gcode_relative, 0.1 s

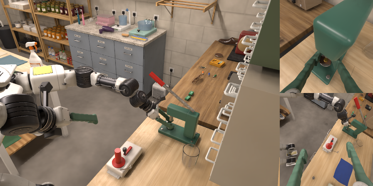R 453 -189 397, 35 58 -74, 93 -13 34, 124. L 921 82 61, 71 -20 -67, -27 -96 0, 35. Camera 544 -725 873, 19 80 -57, 97 -23 0

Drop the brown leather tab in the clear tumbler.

T2 G91 G1 X-1.1 Y1.0 Z1.7 A0.0 B0.0 C0.0 S33.1
